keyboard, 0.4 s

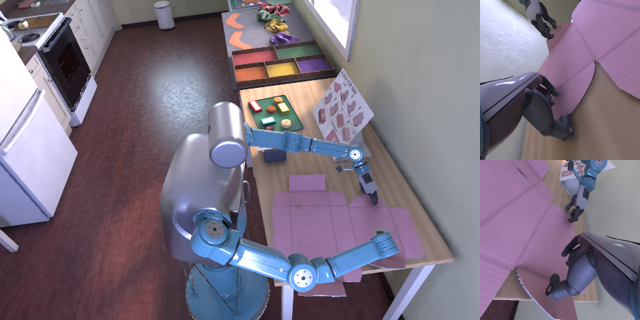R 419 1129 624, 16 99 -5, 31 0 95, 29, tips 16 17 107, 16 77 108, 6 44 74. L 467 1167 891, 24 97 -3, -27 10 96, 29, tips 15 -17 107, 16 -78 107, 6 -44 74. Base. Camera 1166, -6 70 71, 100 9 0

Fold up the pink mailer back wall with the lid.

L> d9 s31 e3
